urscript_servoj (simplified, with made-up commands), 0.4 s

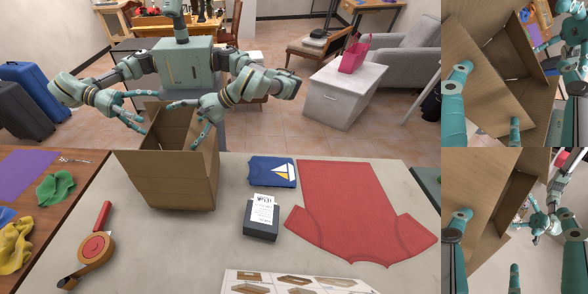R joints 87 37 -61 90 -76 76 121, 528 -24 1193, -1 90 -43, 0 43 90, 142, tips 0 -82 146, 71 41 147, -71 41 147. L joints 87 45 -62 90 -82 90 -69, 527 114 1155, 1 -81 -59, 1 -59 81, 142, tips 0 82 146, 71 -40 146, -71 -41 147. Torso joints 352. Base. Camera 1032 293 1561, -70 -11 -71, -9 99 -7
right: servoj([1.5100, 0.6424, -1.0591, 1.5788, -1.3288, 1.3265, 2.1080])
right: rq_move(0)
right: set_thumb([0.000, -0.082, 0.146])
right: set_index([0.071, 0.041, 0.147])
right: set_middle([-0.071, 0.041, 0.147])
left: servoj([1.5232, 0.7859, -1.0881, 1.5656, -1.4308, 1.5668, -1.1961])
left: rq_move(0)
left: set_thumb([0.000, 0.082, 0.146])
left: set_index([0.071, -0.040, 0.146])
left: set_middle([-0.071, -0.041, 0.147])
set_torso([0.352])
set_base([0.000, 0.000, 0.0000])

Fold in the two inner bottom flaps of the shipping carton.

right: servoj([1.4979, 0.6230, -1.0674, 1.5903, -1.3414, 1.2944, 2.1305])
right: set_thumb([0.000, -0.079, 0.147])
left: servoj([1.5081, 0.7708, -1.0900, 1.5842, -1.4405, 1.5361, -1.1661])
left: set_index([0.070, -0.039, 0.147])
left: set_middle([-0.069, -0.039, 0.148])
set_base([0.000, 0.000, 0.0002])
